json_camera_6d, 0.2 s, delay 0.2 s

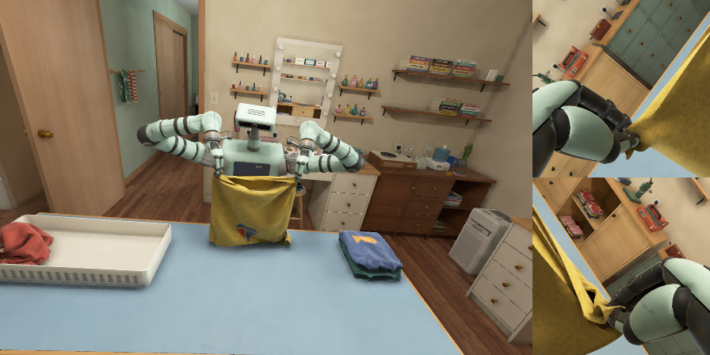R -181 -17 887, -7 95 29, 34 30 -89, 0, tips 13 39 102, 19 45 104, 7 47 104. L 123 3 924, -14 95 29, 16 -26 95, 0, tips 17 -38 103, 19 -48 106, 6 -42 103. Base. Camera 1514, 11 -91 -41
{"right": {"position": [-0.181, -0.017, 0.887], "rotation": [0.937, -0.035, 0.348, 0.342, 0.297, -0.891], "gripper": 0.000, "thumb": [0.013, 0.039, 0.102], "index": [0.019, 0.045, 0.104], "middle": [0.007, 0.047, 0.104]}, "left": {"position": [0.123, 0.003, 0.924], "rotation": [-0.977, -0.176, 0.119, 0.163, -0.264, 0.951], "gripper": 0.000, "thumb": [0.017, -0.038, 0.103], "index": [0.019, -0.048, 0.106], "middle": [0.006, -0.042, 0.103]}, "base": [0.000, 0.000, 0.000]}

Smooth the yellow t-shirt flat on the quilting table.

{"right": {"position": [-0.183, 0.044, 0.864], "rotation": [0.944, -0.030, 0.330, 0.324, 0.293, -0.900], "gripper": 0.000, "thumb": [0.018, 0.068, 0.082], "index": [0.016, 0.023, 0.091], "middle": [0.005, 0.035, 0.098]}, "left": {"position": [0.122, 0.065, 0.901], "rotation": [-0.980, -0.172, 0.101, 0.144, -0.258, 0.955], "gripper": 0.000, "thumb": [0.019, -0.072, 0.079], "index": [0.015, -0.018, 0.089], "middle": [0.004, -0.032, 0.098]}, "base": [0.000, 0.000, 0.000]}
